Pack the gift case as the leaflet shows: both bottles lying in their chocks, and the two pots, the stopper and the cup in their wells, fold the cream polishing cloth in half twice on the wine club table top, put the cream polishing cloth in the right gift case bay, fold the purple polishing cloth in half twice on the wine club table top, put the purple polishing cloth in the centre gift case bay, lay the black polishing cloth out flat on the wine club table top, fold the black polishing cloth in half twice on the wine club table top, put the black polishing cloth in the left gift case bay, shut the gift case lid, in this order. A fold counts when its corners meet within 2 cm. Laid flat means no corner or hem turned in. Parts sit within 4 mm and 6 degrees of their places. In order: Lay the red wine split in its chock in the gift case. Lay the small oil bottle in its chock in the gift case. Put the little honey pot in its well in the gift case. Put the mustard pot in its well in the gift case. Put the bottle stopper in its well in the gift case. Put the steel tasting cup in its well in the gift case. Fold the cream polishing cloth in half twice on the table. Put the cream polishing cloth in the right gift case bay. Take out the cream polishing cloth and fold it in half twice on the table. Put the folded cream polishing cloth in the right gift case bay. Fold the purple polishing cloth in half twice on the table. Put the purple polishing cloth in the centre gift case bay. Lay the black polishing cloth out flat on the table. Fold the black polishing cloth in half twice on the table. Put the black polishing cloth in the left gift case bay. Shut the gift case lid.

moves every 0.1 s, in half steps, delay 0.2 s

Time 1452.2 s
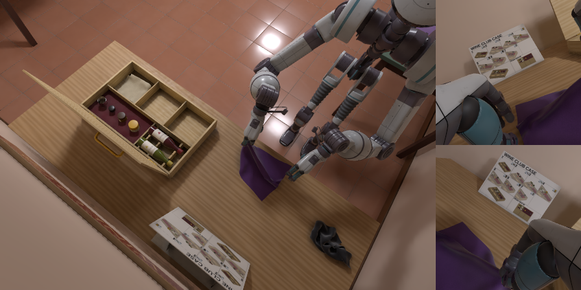C566 R563809390503600494447496415000t520549653i530557653m506563654e593821507 L613819357471596493562524575020t521462653i530422654m506422654e742832401

R515482497498502501500 L487534509497496500500
R515480497498502501500 L487532509497496500500
R515480497498502501500 L487534509499496498500
R515484497 L491534509499496498500e498506511
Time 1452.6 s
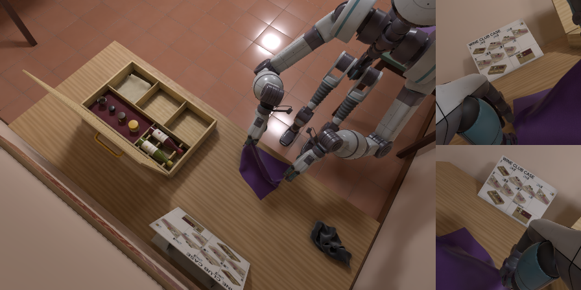C566 R566805389502600493446495416000t520549653i530557653m506563654e593821505 L611826359473596491560524576020t521462653i530422654m506422654e742834405

R512488496500502500500 L493526507499496498500
R508492497 L497518502
R503494498
hold
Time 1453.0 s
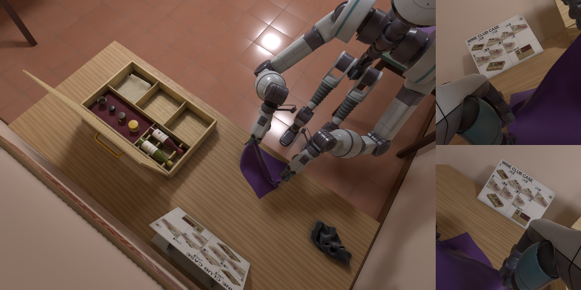C566 R569802388501600492445494417000t520549653i530557653m506563654e593821503 L609833360474596489558524578020t521462653i530422654m506422654e741836407

hold
L500500500
L500504500
L500514500
L500522500
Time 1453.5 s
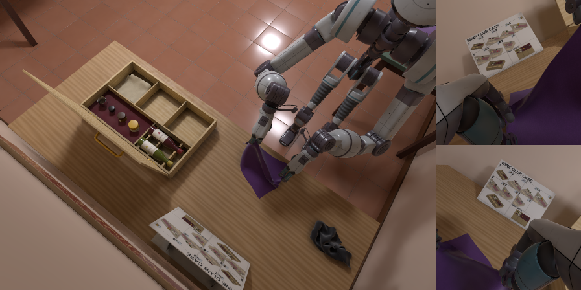C566 R570801388501600492444494417000t520549653i530557653m506563654e593821502 L609833361474596489558524578020t521462653i530422654m506422654e741836408

L500524500
L500520500
L500514500
L500508500
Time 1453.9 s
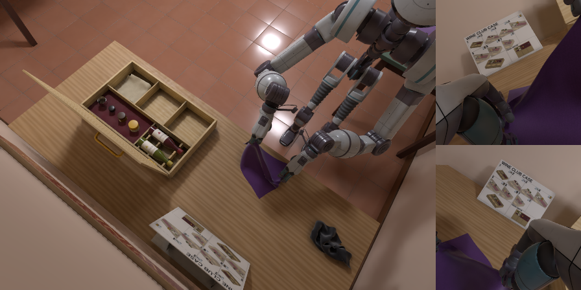C566 R570801388501600492444494417000t520549653i530557653m506563654e593821502 L609837361474596489558524578020t521462653i530422654m506422654e742837409

L500506500
Lt501501500
hold
hold
L500504500
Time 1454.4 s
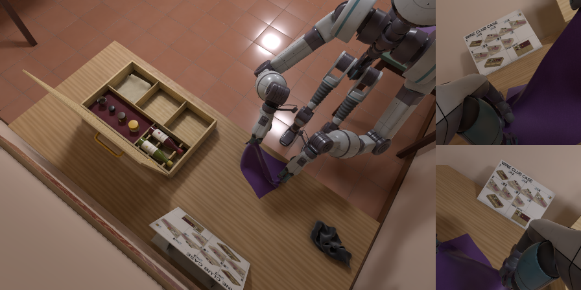C566 R570801388501600492444494417000t520549653i530557653m506563654e593821502 L609839361474596489558524578019t521461653i530422654m506422654e743837410

hold
Lt501502501
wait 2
Lt501503501
R500500500498500501500
R507500503 L506506501
R512500506498500501500 L512506504
R519500509497502502500 L518504505t500504501
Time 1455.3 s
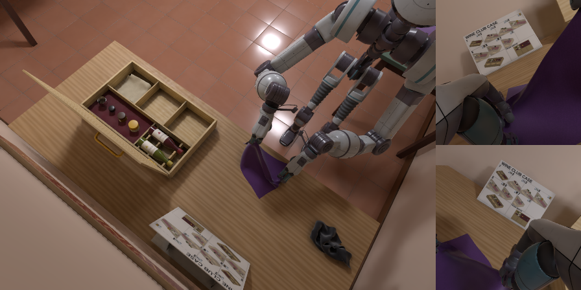C566 R570801388501600491444493417000t520549653i530557653m506563654e593821502 L609839361474596489558524578019t521461653i530422654m506422654e743837410

R521500510 L521504505t499505501
R524500510497502502500 L523504506t498506501
R524502510497500502500 L523504506
R522502511497500502500 L522504504
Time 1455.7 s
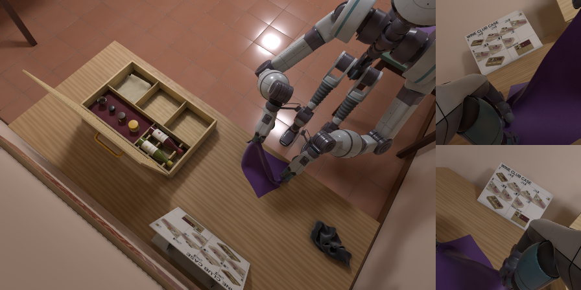C566 R574801390499599489444491418000t520549653i530557653m506563654e595823504 L612839362474596489558524578018t523460653i530422654m506422654e745838410

R520500511 L522504504t497506501
R522498511497502502500 L522506504
R524500510 L522506504
R524500510497502502500 L522506504t497506501
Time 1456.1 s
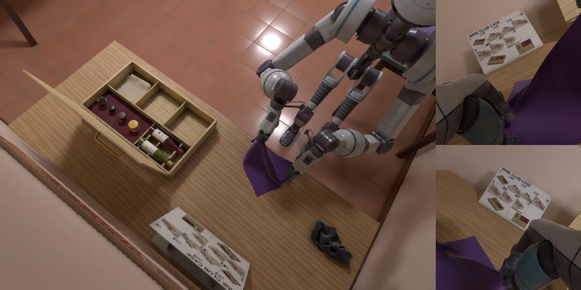C566 R578801392498599487443488418000t520549653i530557653m506563654e597825507 L617839363474596489558524578020t522462653i530422654m506422654e750838411

R522502511497502502500 L521506505
R524502513495502503500 L519506506
R522502514496502505500 L520506508
R524500513496502505500 L519506506
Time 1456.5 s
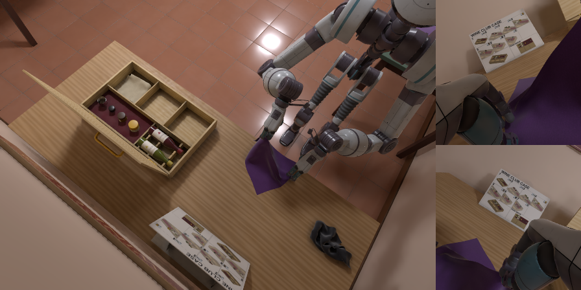C566 R583801395496599484442485420000t520549653i530557653m506563654e600827510 L621839364474596489558524578020t522462653i530422654m506422654e754839412

R524502513497502502500 L521506505
R524502513497502502500 L521506505
R522502514495502503500 L522506507
R522502514495502503500 L521506505
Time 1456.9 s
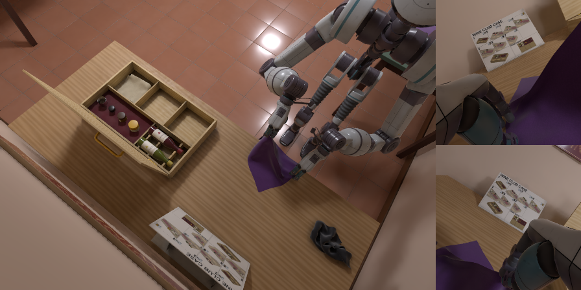C566 R588801397493598481442480421000t520549653i530557653m506563654e603829513 L625839365474596489558524578020t521462653i530422654m506422654e757839413

R521502512495502503500 L521506505e524498500
R516502509 L515506504t497506500
R511502505 L509506503
hold
